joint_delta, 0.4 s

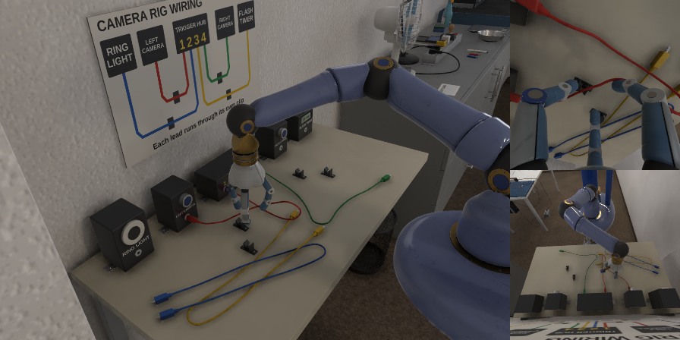R joints 25 74 75 84 -72 78 -125, 581 133 836, 0 0 -100, -100 0 0, 59, tips 0 -37 147, 32 18 146, -33 19 147. Torso joints 502. Base. Camera 72 730 1456, 53 -66 -54, -80 -60 -5

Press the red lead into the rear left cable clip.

R495492504495509508499501t500500500i500500500m500500500 B500500500
